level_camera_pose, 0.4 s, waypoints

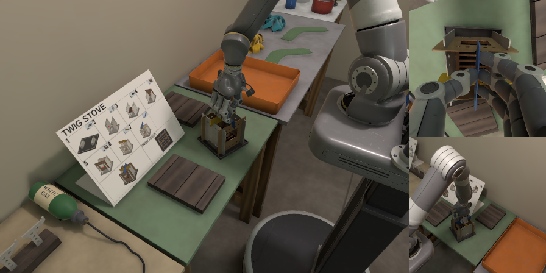R 78 657 832, -7 100 -5, -78 -9 -61, 0, tips 0 -11 175, 30 9 178, 0 9 178, -30 9 178. Base. Camera 810, 0 68 73, 100 1 0
R519664458493600495422491439000t500500500i500500500m500500500r500500500 B500500500

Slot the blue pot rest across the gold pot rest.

R519661458493600495422491439010t500491500i500509500m500509500r500509500
